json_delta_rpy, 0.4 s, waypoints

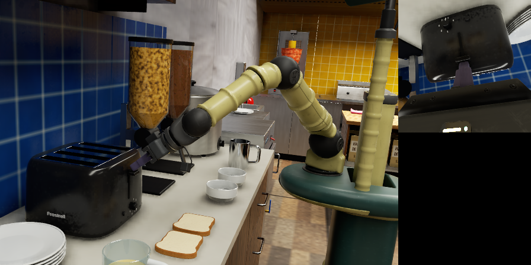R 579 471 174, 77 0 -64, 0 100 0, 0. Camera 125 1449 500, 27 -94 -20, -96 -28 6

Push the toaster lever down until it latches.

{"arm": {"position": {"x": 0.7, "y": -0.8, "z": -20.3}, "rotation": {"roll": -0.1, "pitch": 0.0, "yaw": 0.0}}}
